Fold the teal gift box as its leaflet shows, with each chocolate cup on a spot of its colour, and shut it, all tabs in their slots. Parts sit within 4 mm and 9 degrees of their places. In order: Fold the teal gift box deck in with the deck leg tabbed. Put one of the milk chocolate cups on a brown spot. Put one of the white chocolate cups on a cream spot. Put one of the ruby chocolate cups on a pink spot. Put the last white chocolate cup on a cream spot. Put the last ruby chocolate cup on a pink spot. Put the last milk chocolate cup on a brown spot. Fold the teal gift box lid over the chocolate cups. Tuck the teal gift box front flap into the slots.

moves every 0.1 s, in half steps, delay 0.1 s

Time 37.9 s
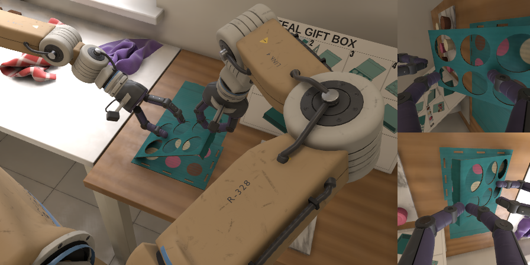C550 R518644375485596523409477535000t500494647i500509647e540566306 L494656385580551468453586519069t500543644i500457645e384603407

R500506498t500505498i500494498e496498504
R502518498500498498500t500513493i500483491e497508508
R502526496t500521488i500471482e499516510 L490494501
R500526498t500526484i500464475e501518508 L475488506500500502500
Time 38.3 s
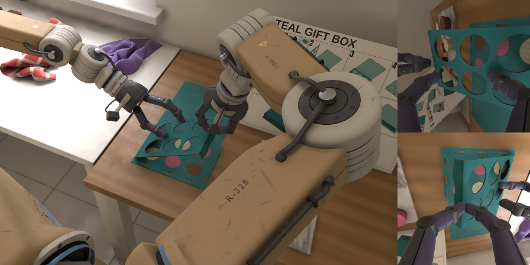C550 R519647375485596522409478534000t500496646i500507646e540567307 L493656385580551468453586519069t500543644i500457645e383603408

R500518498i500465476 L459498513502500506500
R498508498t500521488i500470481 L444520522505500510500
Rt500517491i500475486 L440542523507502515500
Rt500514492i500478488 L442552523507502517500
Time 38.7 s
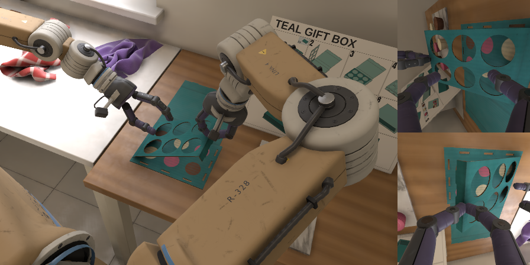C550 R519650375485596523409478534000t500497645i500507646e540568307 L483660389576557469447582522070t500544644i500457645e376602409

Rt500515492i500477487 L463548515505500512500
Rt500516491i500476486 L488544503
R500500498503500508500i500475486 L504530494
R500502496508500521500t500517490i500474485
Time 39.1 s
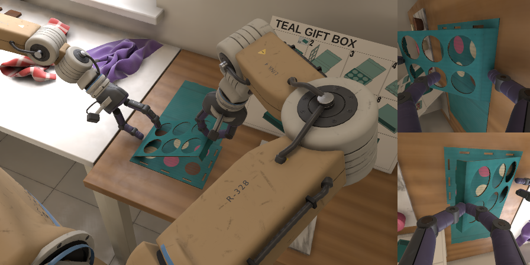C550 R519650375484596523409476534000t500497646i500507646e541569306 L479669391573562470443579523068t500542644i500457645e376604409

R500502496513500533500t500518490 Lt500501501
R500504496515500537500t500514493i500480490 L502500496t500502501
R498506498515500537500t500510496i500486494 Lt500503501
R496508500515500537500t500506498i500492497
